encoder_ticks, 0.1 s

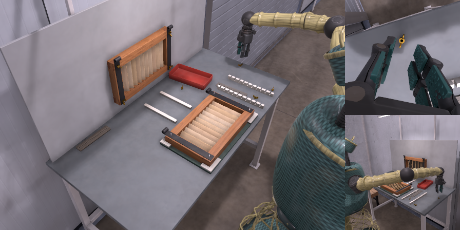R joints 118 52 48 74 -67 -77 -55, 851 -540 90, 0 1 -100, -93 37 1, 32. Torso joints 597. Base. Camera -108 895 1127, 55 -48 -69, -66 -75 0
3385,2637,2593,2885,1280,1175,1421,32,597,0,0,2048

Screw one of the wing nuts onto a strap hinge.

3382,2634,2588,2884,1276,1183,1429,32,597,0,0,2048
